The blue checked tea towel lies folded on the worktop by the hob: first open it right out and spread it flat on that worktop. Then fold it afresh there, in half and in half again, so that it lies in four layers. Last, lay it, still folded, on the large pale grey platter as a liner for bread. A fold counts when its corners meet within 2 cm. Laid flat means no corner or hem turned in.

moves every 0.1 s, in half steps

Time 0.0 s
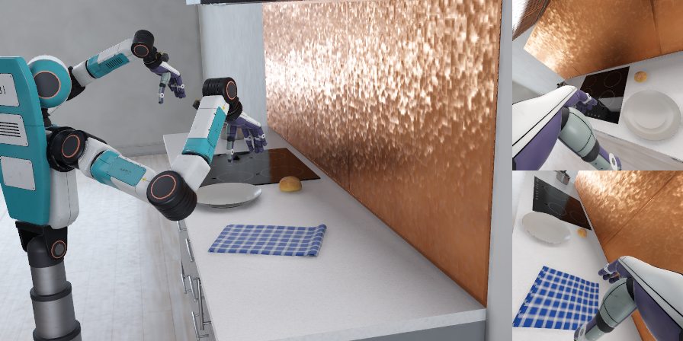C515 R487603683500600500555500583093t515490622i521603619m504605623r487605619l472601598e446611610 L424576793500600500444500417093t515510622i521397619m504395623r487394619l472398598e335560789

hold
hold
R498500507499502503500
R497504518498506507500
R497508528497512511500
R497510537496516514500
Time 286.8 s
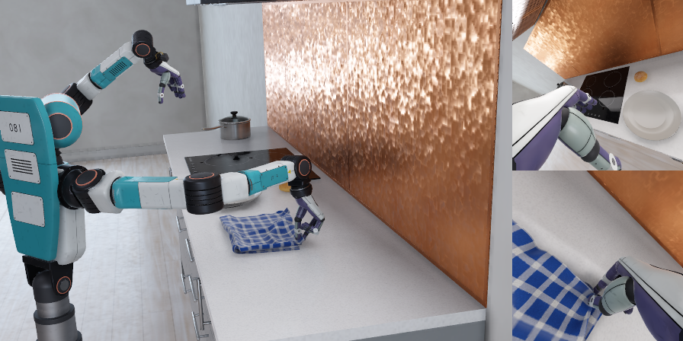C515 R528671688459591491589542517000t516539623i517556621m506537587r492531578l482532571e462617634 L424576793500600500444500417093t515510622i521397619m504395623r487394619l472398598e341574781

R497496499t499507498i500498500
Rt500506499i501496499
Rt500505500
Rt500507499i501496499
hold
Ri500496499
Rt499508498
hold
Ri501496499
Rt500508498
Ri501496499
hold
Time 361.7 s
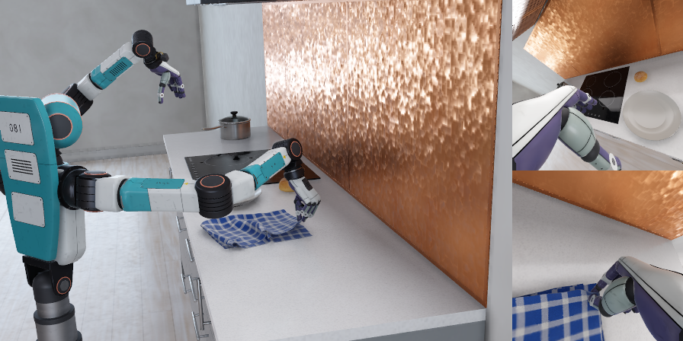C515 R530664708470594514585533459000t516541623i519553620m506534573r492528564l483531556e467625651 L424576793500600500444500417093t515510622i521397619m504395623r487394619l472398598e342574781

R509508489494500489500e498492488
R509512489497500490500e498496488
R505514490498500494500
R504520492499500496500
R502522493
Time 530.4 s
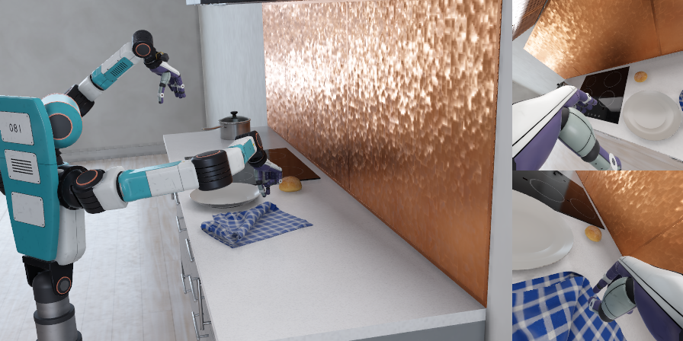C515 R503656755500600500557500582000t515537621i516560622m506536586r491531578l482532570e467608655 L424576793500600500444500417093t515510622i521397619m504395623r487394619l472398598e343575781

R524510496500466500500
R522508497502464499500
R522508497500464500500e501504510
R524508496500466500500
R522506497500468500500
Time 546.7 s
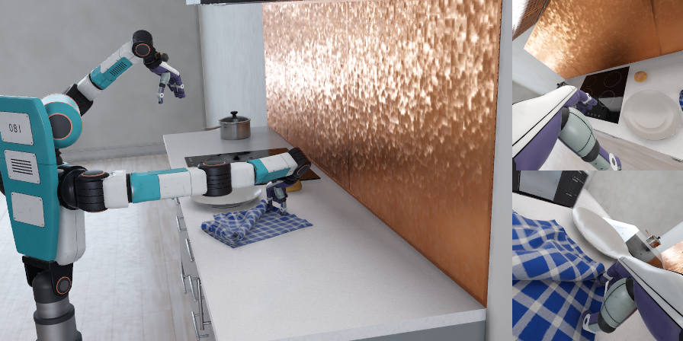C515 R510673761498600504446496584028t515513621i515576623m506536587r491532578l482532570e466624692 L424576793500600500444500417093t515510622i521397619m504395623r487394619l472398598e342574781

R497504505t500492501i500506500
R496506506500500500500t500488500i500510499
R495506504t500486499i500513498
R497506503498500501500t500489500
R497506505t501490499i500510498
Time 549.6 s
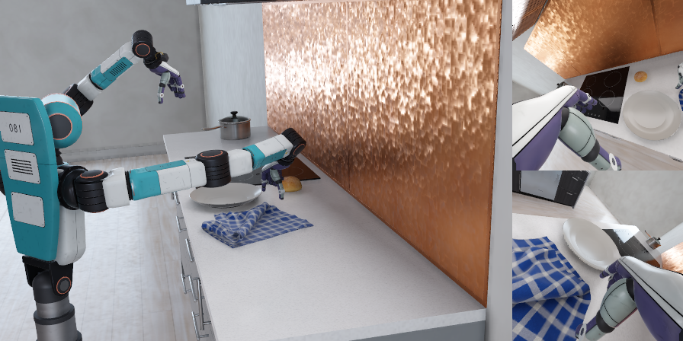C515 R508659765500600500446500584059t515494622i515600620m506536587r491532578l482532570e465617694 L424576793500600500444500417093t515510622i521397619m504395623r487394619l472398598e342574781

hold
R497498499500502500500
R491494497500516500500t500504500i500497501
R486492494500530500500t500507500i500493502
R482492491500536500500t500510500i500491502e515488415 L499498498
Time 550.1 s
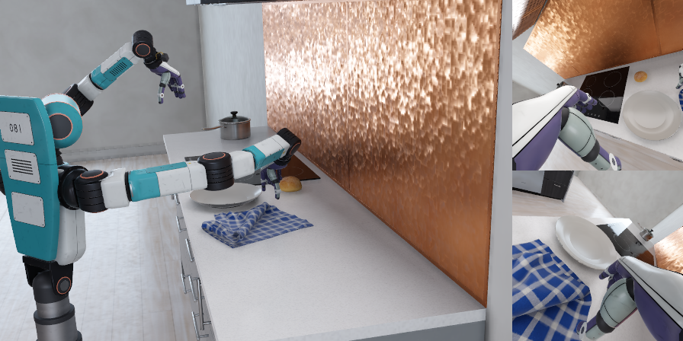C515 R506658765500600500459500591052t515499622i515595621m506536587r491532578l482532570e467617685 L424576793500600500444500417093t515510622i521397619m504395623r487394619l472398598e342574781

R479492494500536500500t500511500i500490502
R480492496502536499500t500511500i500490502
R479494494502536499500t500510500i500491501
R481492494500536500500t500507500i500491500
R481492494500536500500t500505500
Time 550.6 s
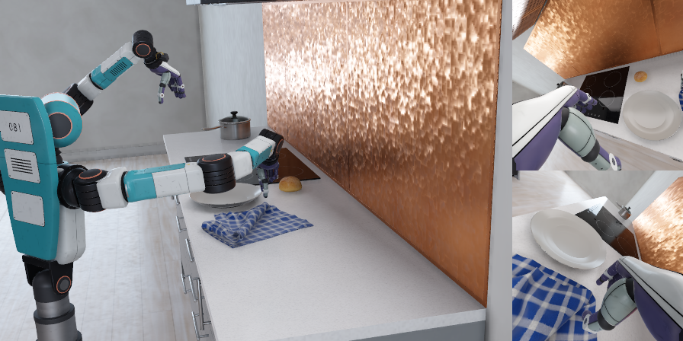C515 R501657764500600500489500599031t515513622i515581623m506536587r491532578l482532570e469614669 L424576793500600500444500417093t515510622i521397619m504395623r487394619l472398598e342574781

R480492496500536500500t500504500i499494500
R480494496501536502500t500505500e498484469 Le499500498
R482496495501538502500t501502500i501490500m500500499r500499499l501500499
R482496495500538500500t500496500i500499500m500501500r500499500l501500500
R480496496500536500500t500499500
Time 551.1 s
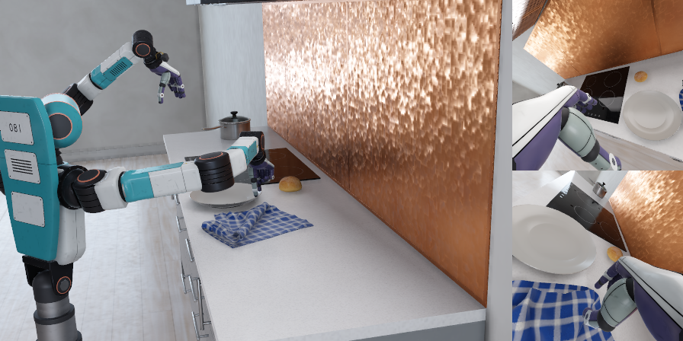C515 R495655762500600500527500596024t515516622i515573623m506537587r491531578l482532570e468611661 L424576793500600500444500417093t515510622i521397619m504395623r487394619l472398598e342574781

R480496496500536500500i500502500m500500501
R482498495500536500500t501512498i501489499m500498497r500500497l501500499
R482500495500536500500t500501500i500501500m500499500r500500499l500501501
R482498497500536500500t500502500i500502500l500501501
R482500497500536500500t499497500i499507500m500501501e498486507
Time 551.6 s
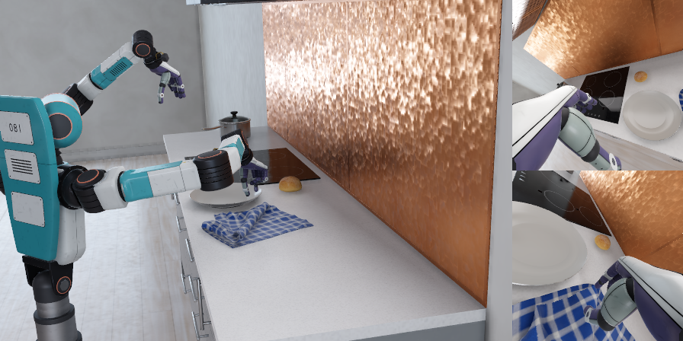C515 R491655761500600500558500581019t515520622i515573623m506536587r491531578l481532570e468609659 L424576793500600500444500417093t515510622i521397619m504395623r487394619l472398598e342574781

R482502497500536500500t500499500
R482500497500538500500
R482500497500538500500
R482500497500536500500
R480502498500536500500
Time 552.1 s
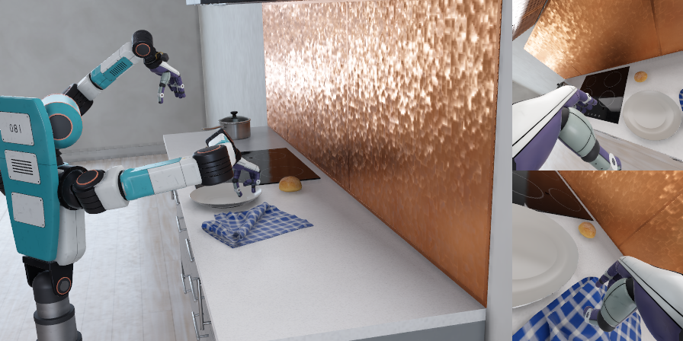C515 R486656761500600501583499556021t515519622i515575623m506537587r491531578l481532570e467606662 L424576793500600500444500417093t515510622i521397619m504395623r487394619l472398598e342574781

R480502498500536500500
R482500497500536500500
R482500497500536500500e497486530
R482502497498536501500e496482533
R482500497498536501500e495486537
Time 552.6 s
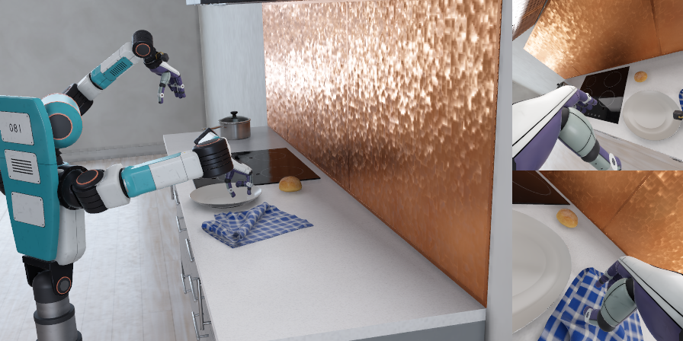C515 R482656760500600500596499528021t515519622i515575623m506537587r491531578l481532570e467603670 L424576793500600500444500417093t515510622i521397619m504395623r487394619l472398598e342574781

R482502497500536500500e496490533
R482502497500536500500
R482500497500536500500
R480500498500536500500
R482502497498536501500
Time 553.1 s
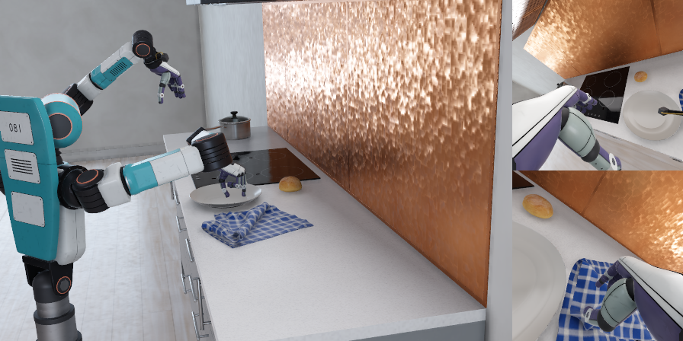C515 R476657760501600501599499490021t515519622i515575623m506537587r491531578l481532570e466601680 L424576793500600500444500417093t515510622i521397619m504395623r487394619l472398598e342574781

R484502497498532501500
R489500499500520500500
hold
hold
hold
R492510490498492488500e500496494
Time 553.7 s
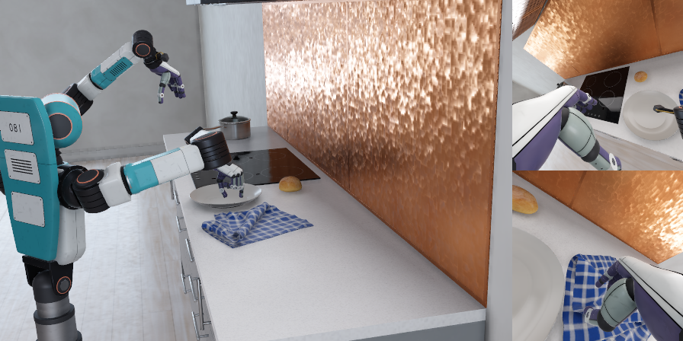C515 R475657759500600500597500478021t515519622i515575623m506537587r491531578l481532570e465601684 L424576793500600500444500417093t515510622i521397619m504395623r487394619l472398598e342574781

R487520479496482476500e502498487
R483522474497480472500e503500484
R484522476497480472500
R484524478496480470500
R485526480497480472500
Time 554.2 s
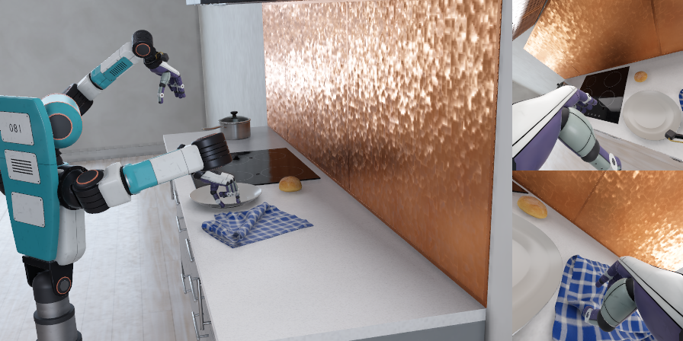C515 R472663753526596500596474496021t515519622i515575623m506537587r491531578l481532570e465602682 L424576793500600500444500417093t515510622i521397619m504395623r487394619l472398598e342574781

R489528485499488484500
R495530491500496494500
R503526497
R510518499
R518508498500500500500
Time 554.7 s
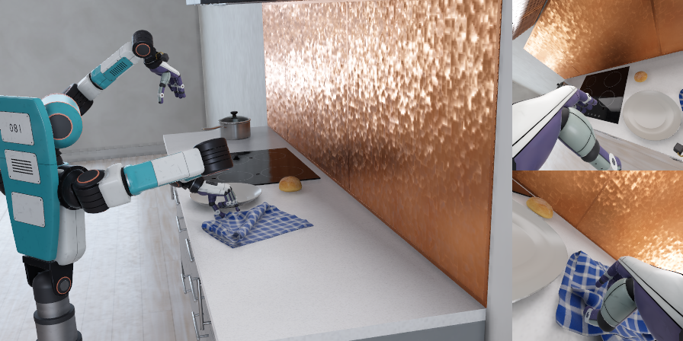C515 R471670751534594501594466502021t515519622i515575623m506537587r491531578l481532570e466605682 L424576793500600500444500417093t515510622i521397619m504395623r487394619l472398598e342574781

R523502499
R523500501
R523498501
R515498499
hold
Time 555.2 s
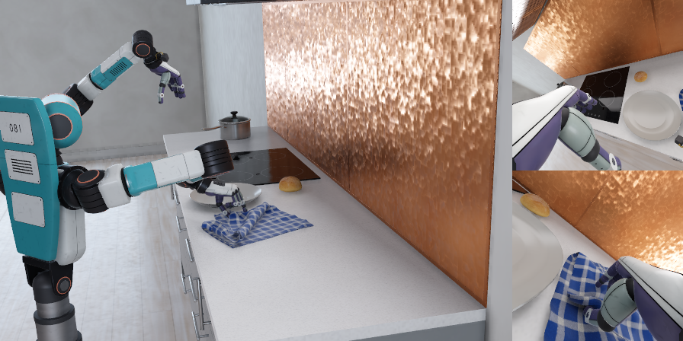C515 R477671751534594501594466502021t515519622i515575623m506537587r491531578l481532570e467606679 L424576793500600500444500417093t515510622i521397619m504395623r487394619l472398598e342574781

hold
hold
hold
R501500502500500506500t500502500
R499502503500500513500t500505500i500497500e499494496
R499502503499500515500
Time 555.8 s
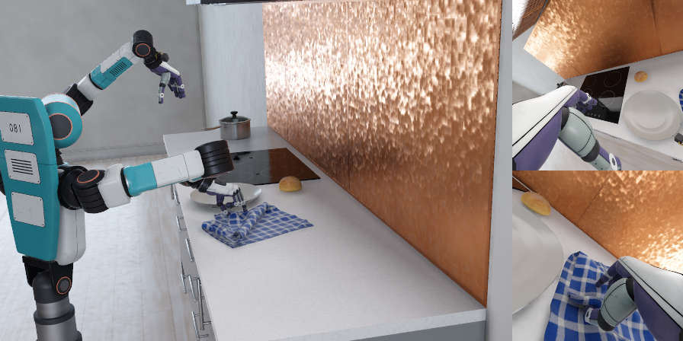C515 R477671752530596501596470502019t515521622i515575623m506537587r491531578l481532570e467606678 L424576793500600500444500417093t515510622i521397619m504395623r487394619l472398598e342574781

R499502503499500515500t500504500i500497500
R499502503501500516500t500504500i500497500
R498502501501500516500
R496502501499500515500t500503500i500498500
R497502503499500515500t500504500i500498500
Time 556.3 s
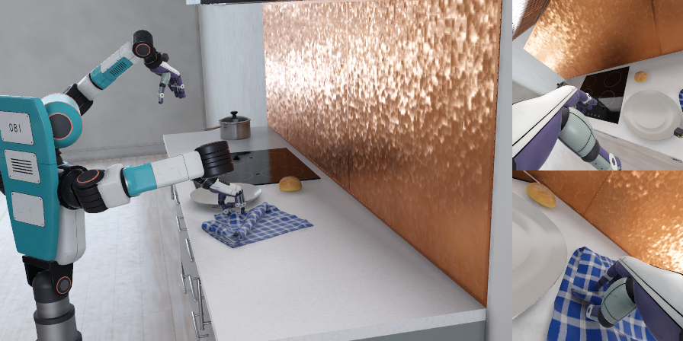C515 R476672752515599500599485502011t515527622i515570623m506537587r491531578l481532570e467606676 L424576793500600500444500417093t515510622i521397619m504395623r487394619l472398598e342574781

R497500503501500515500i500498500
R496500501501500515500t500504500i500498500
R496500499t500504500i500497500
R494500500
R494498500t499504500i500497500
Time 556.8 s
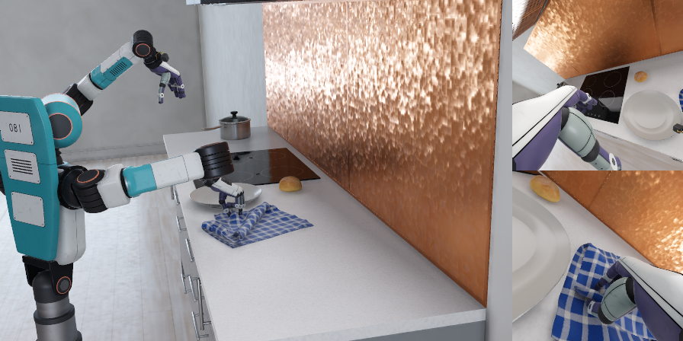C515 R475672753506600500600494502004t516533622i515567623m506537587r491531578l481532570e467606675 L424576793500600500444500417093t515510622i521397619m504395623r487394619l472398598e342574781

R494498500t499504500i500496499
R496498499i501495499
R496500499t500503500i500498500
Rt500504500i499502500
hold
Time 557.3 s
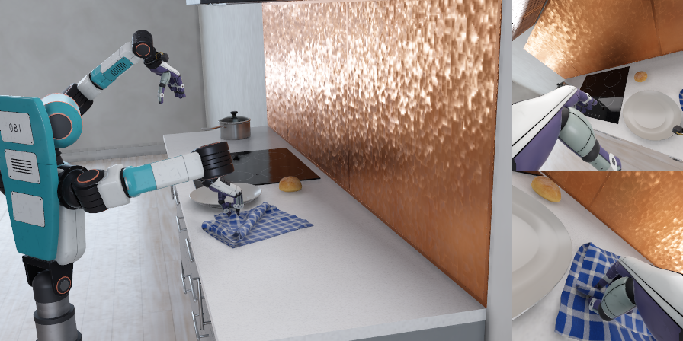C515 R474672753506600500600494502000t515538622i516563622m506537587r491531578l481532570e467606675 L424576793500600500444500417093t515510622i521397619m504395623r487394619l472398598e342574781

Rt500504500i500498500
Rt500504500i501496499
Rt500505500i501495499
hold
Rt500506499i499503501
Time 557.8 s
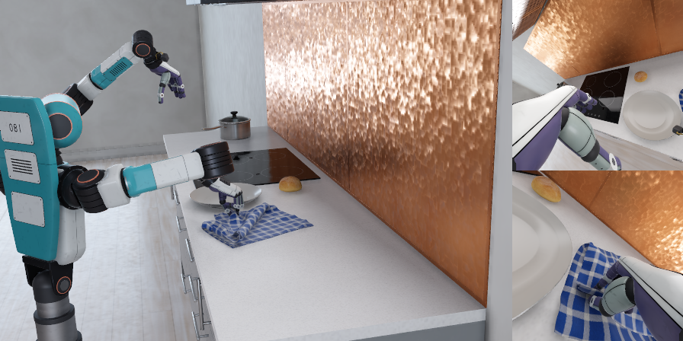C515 R474672753506600500600494502000t515540623i516560622m506537587r491531578l481532570e467606675 L424576793500600500444500417093t515510622i521397619m504395623r487394619l472398598e342574781

Rt500507499
hold
Rt499507499i500497500
Ri501496499
Ri501495499
hold
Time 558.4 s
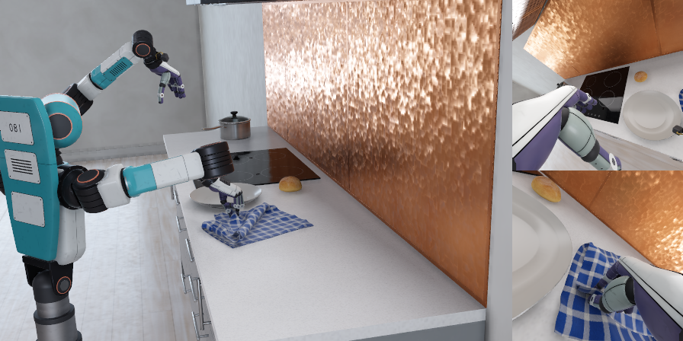C515 R474672753506600500600494502000t515541624i516559622m506538588r491531578l481532570e467606675 L424576793500600500444500417093t515510622i521397619m504395623r487394619l472398598e342574781

Ri499504501
Ri499504501
Ri500502500
Ri500496499
Ri500499500
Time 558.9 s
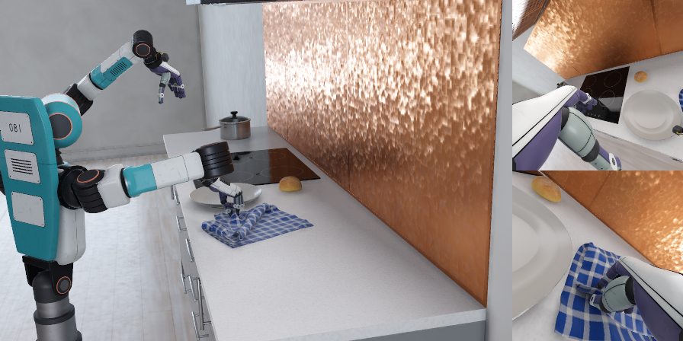C515 R474672753506600500600494502000t516541624i516561622m506538588r491531578l481532570e467606675 L424576793500600500444500417093t515510622i521397619m504395623r487394619l472398598e342574781

Ri499503501
Ri500503501
Ri500498500
Ri501496499
Ri500495499
hold
Ri499503501
Ri500501500
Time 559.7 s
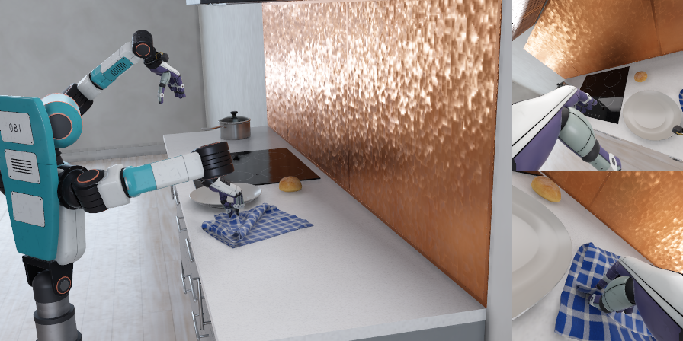C515 R474672753506600500600494502000t516541625i516560622m506538588r491531578l481532570e467606675 L424576793500600500444500417093t515510622i521397619m504395623r487394619l472398598e342574781

Ri500497499
Ri500497499
Ri499504501
hold
hold
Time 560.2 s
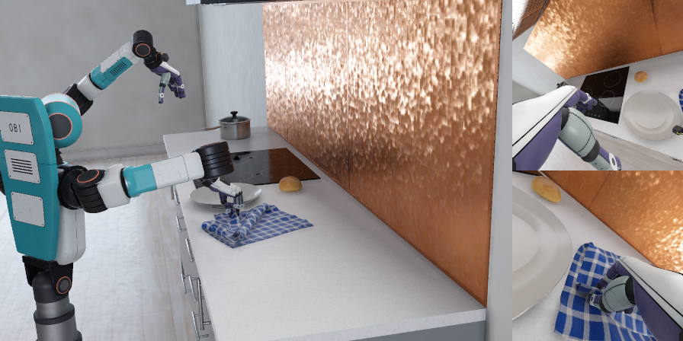C515 R474672753506600500600494502000t516541624i516563622m506538588r491531578l481532570e467606675 L424576793500600500444500417093t515510622i521397619m504395623r487394619l472398598e342574781

Rt500501498i501496499m500498500
Rt499492498i500498500
Rt499491498i500501500m500498499
hold
Ri500501500
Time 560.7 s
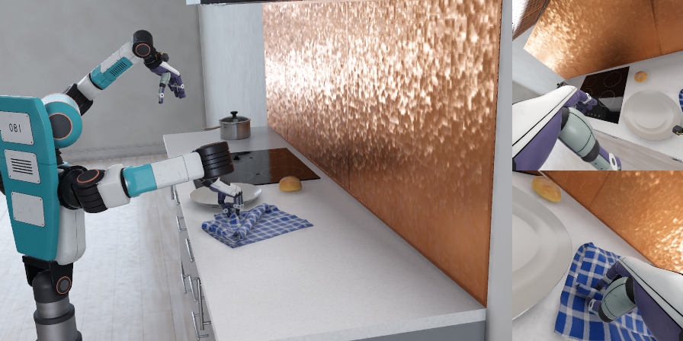C515 R474672753506600500600494502001t515534622i516563622m506536587r491531578l481532570e467606675 L424576793500600500444500417093t515510622i521397619m504395623r487394619l472398598e342574781

hold
Rt500502500
Rt500506500i500501500
hold
Rt500505500
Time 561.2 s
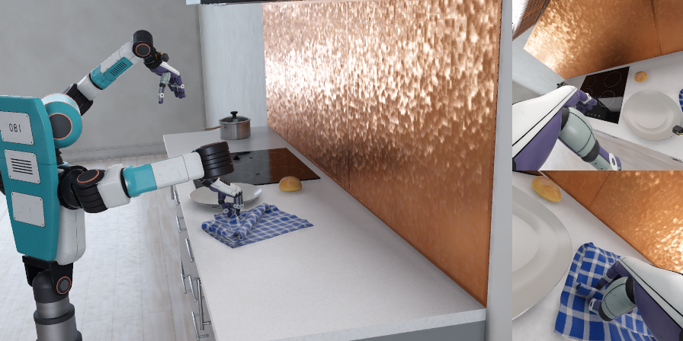C515 R474672753506600500600494502000t515537622i516563622m506536587r491531578l481532570e467606675 L424576793500600500444500417093t515510622i521397619m504395623r487394619l472398598e342574781

Rt500505500i500501501
hold
Rt500505499
Rt500506499i500497499
Ri500495499
Ri500499500
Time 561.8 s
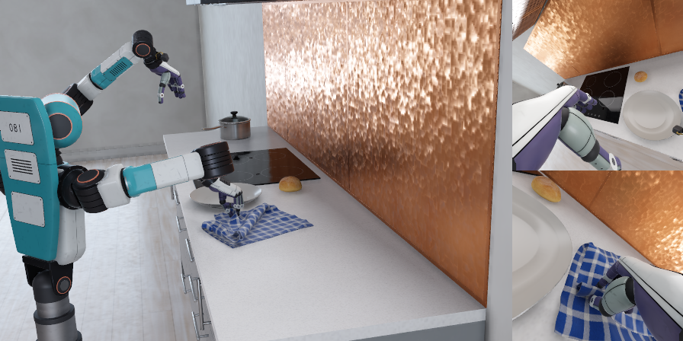C515 R474672753506600500600494502000t516541623i516562622m506537587r491531578l481532570e467606675 L424576793500600500444500417093t515510622i521397619m504395623r487394619l472398598e342574781

Rt500506499i500503500
Ri500502500
Rt499506499i500497500
Rt499506499i500499500
Ri500501500
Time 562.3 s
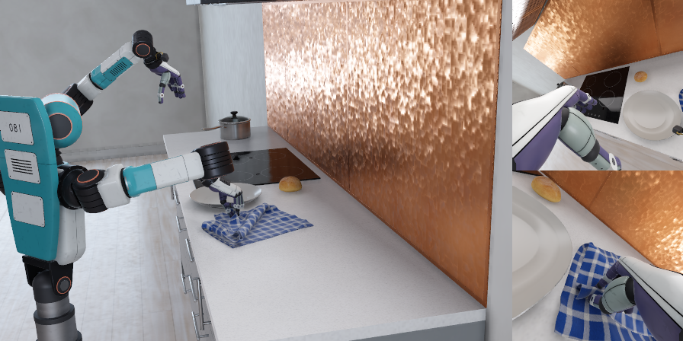C515 R474672753506600500600494502000t516542624i516562622m506538588r491531578l481532570e467606675 L424576793500600500444500417093t515510622i521397619m504395623r487394619l472398598e342574781

Ri500499500
Ri501496499
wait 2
Ri499504501
Ri499505501
Ri499503501
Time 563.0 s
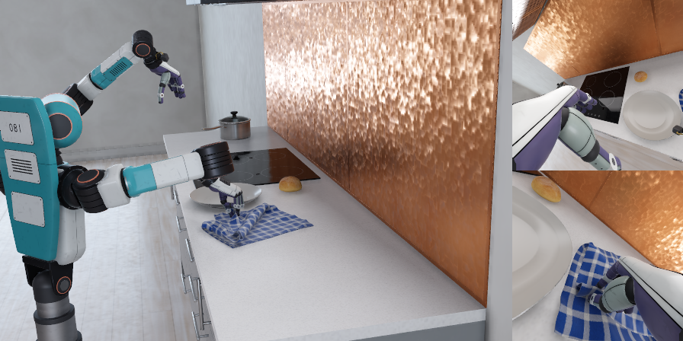C515 R474672753506600500600494502000t516543624i516563622m506538588r491531578l481532570e467606675 L424576793500600500444500417093t515510622i521397619m504395623r487394619l472398598e342574781

Rt499503498i500498500
Ri501496499
Ri501495499
Rt498502499
Rt498501499i499504501
Ri499504501
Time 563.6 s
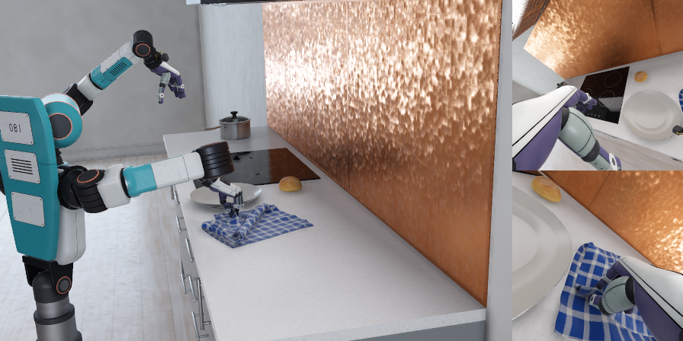C515 R474672753506600500600494502000t516542623i516560622m506537587r491531578l481532570e467606675 L424576793500600500444500417093t515510622i521397619m504395623r487394619l472398598e342574781

Ri500502500
Rt499501499i501496499
Ri500499500
Ri499503501
Rt499500500
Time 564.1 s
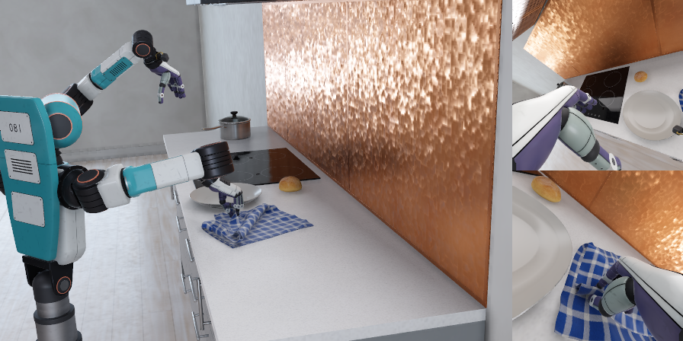C515 R474672753506600500600494502000t516541622i516563622m506537587r491531578l481532570e467606675 L424576793500600500444500417093t515510622i521397619m504395623r487394619l472398598e342574781

Ri500499500
Ri501496499
Ri501495499
hold
Rt499501499i499504501
hold
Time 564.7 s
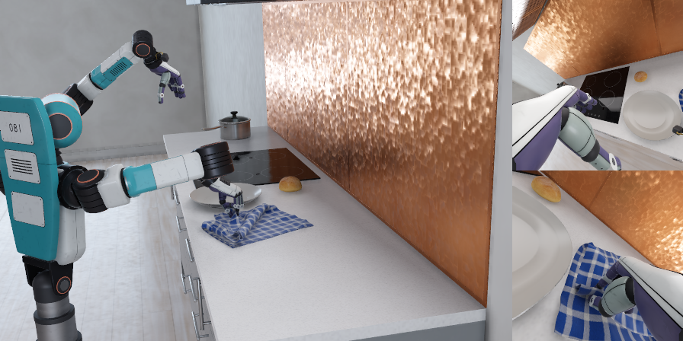C515 R474672753506600500600494502000t516541622i516561622m506537587r491531578l481532570e467606675 L424576793500600500444500417093t515510622i521397619m504395623r487394619l472398598e342574781

Ri500503500
Rt499500500i501497500
Ri499500500
Ri499502501
Ri500499500
Ri501496499
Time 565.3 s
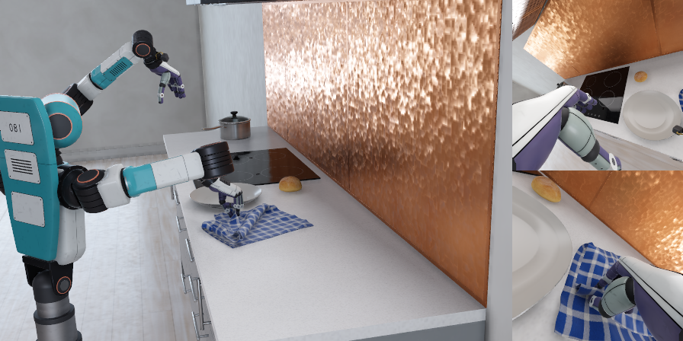C515 R474672753506600500600494502000t516540622i516563622m506537587r491531578l481532570e467606675 L424576793500600500444500417093t515510622i521397619m504395623r487394619l472398598e342574781

Ri501495499
hold
Ri499504501
hold
Ri500501500
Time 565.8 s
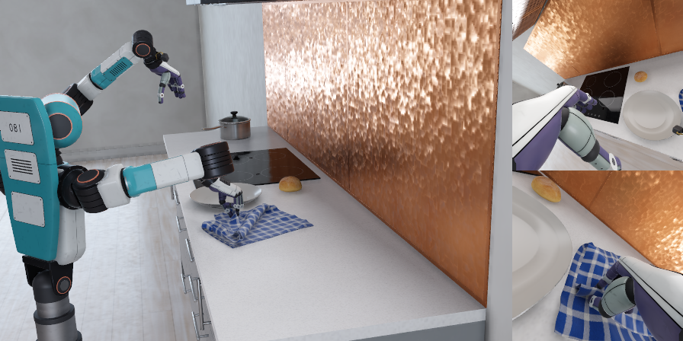C515 R474672753506600500600494502000t516540622i516562622m506537587r491531578l481532570e467606675 L424576793500600500444500417093t515510622i521397619m504395623r487394619l472398598e342574781

Ri501496499
Ri500497500
Ri499504501
Ri499504501
Ri500499500
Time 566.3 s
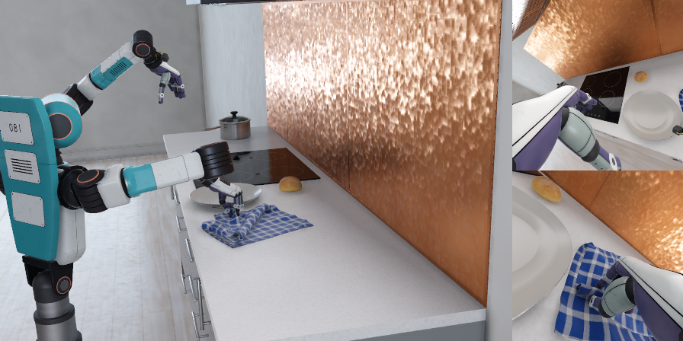C515 R474672753506600500600494502000t516540622i516562622m506537587r491531578l481532570e467606675 L424576793500600500444500417093t515510622i521397619m504395623r487394619l472398598e342574781

Ri501496499
Ri501495499
hold
Ri499505501
Ri500502501
